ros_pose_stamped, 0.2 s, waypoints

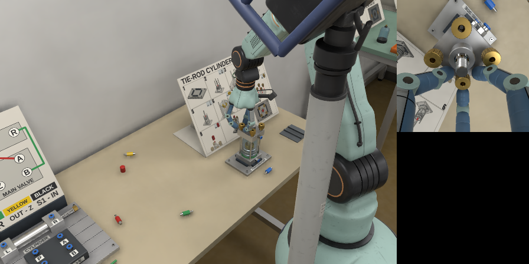R 430 -79 160, 0 0 -100, -36 93 0, 27, tips 0 -22 146, 18 11 147, -18 10 146. Base. Camera -307 653 916, 64 -47 -61, -60 -80 0
pose: {position: {x: 0.4296, y: -0.0789, z: 0.1595}, orientation: {x: -0.185, y: 0.983, z: -0.001, w: 0.001}}
gripper: {position: 0.0267}
thumb: {thumb_x: 0.0000, thumb_y: -0.0216, thumb_z: 0.1464}
index: {index_x: 0.0185, index_y: 0.0111, index_z: 0.1468}
middle: {middle_x: -0.0181, middle_y: 0.0104, middle_z: 0.1461}
base: {forward: 0.0000, left: 0.0000, turn_left: 0.000}

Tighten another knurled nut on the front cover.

pose: {position: {x: 0.4297, y: -0.0787, z: 0.1610}, orientation: {x: -0.277, y: 0.961, z: -0.001, w: 0.001}}
gripper: {position: 0.0178}
thumb: {thumb_x: 0.0000, thumb_y: -0.0166, thumb_z: 0.1464}
index: {index_x: 0.0148, index_y: 0.0083, index_z: 0.1462}
middle: {middle_x: -0.0152, middle_y: 0.0089, middle_z: 0.1461}
base: {forward: -0.0001, left: 0.0000, turn_left: 0.000}
